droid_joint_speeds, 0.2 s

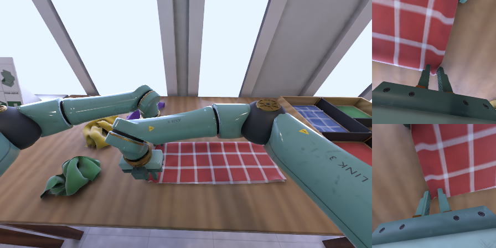R joints 105 -10 -97 86 -125 104 64, 427 119 14, 3 -5 -100, 0 -100 5, 20. L joints 104 28 -94 89 -120 99 30, 572 117 14, -3 -5 -100, 0 100 -5, 19. Torso joints 173. Base. Head 0 42. Camera 228 0 431, 74 0 -67, 0 -100 0

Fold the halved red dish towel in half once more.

[0.00, 0.00, 0.00, 0.00, 0.00, 0.01, 0.00, 0.85, 0.00, -0.01, 0.00, -0.01, 0.01, 0.00, 0.00, 0.85, 0.000, 0.000, 0.000, 0.00, 0.00, 0.00]
